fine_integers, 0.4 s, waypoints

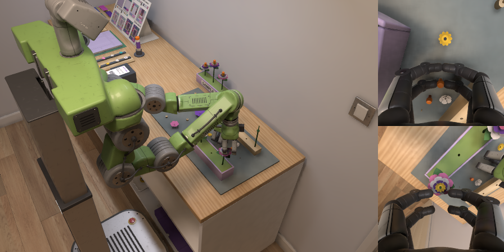R 496 -237 169, 8 -4 -100, 69 73 3, 25, tips 19 -20 131, 18 20 130, -18 20 130, -18 -20 131. L 594 -73 13, 0 0 -100, 92 40 0, 0, tips 18 8 130, 18 -5 130, -18 -13 130, -18 13 130. Base. Camera -178 -898 1180, 42 59 -69, 82 -57 0
49555,-23747,16885,11333,28355,-71,2465,1859,-2046,13073,1842,2019,13033,-1842,2005,13024,-1842,-1995,13079,59416,-7309,1341,17163,26310,81,0,1848,757,12984,1842,-469,12972,-1842,-1339,12996,-1842,1259,12966,0,0,0

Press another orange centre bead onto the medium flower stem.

49152,-27262,18815,11335,28365,-77,2480,1859,-2087,13072,1842,2083,13024,-1842,1971,13017,-1842,-1966,13013,59456,-7383,3706,17169,26309,72,0,1849,567,12871,1842,-121,12771,-1842,-997,12801,-1842,892,12819,15,8,-2
